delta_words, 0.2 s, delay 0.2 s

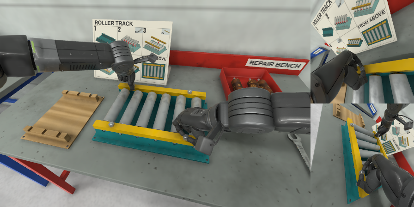R 84 397 246, 0 100 0, -66 0 75, 5, tips 18 33 106, 18 61 108, 6 44 65, -10 41 58, -21 40 53. L -115 398 512, 0 100 0, 19 0 -98, 4, tips 18 -33 106, 18 -60 108, 6 -43 65, -10 -41 58, -21 -40 53. Base. Camera 465, -2 70 71, 100 3 0

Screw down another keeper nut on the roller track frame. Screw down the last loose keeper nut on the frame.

R right 1 down 1 near 1 cw 24 close 5t500504498i501493497m500501497r499501498l500501499 L away 2 cw 24 close 4t500494498i501507497m500499499r500500499l500500499 B500500500
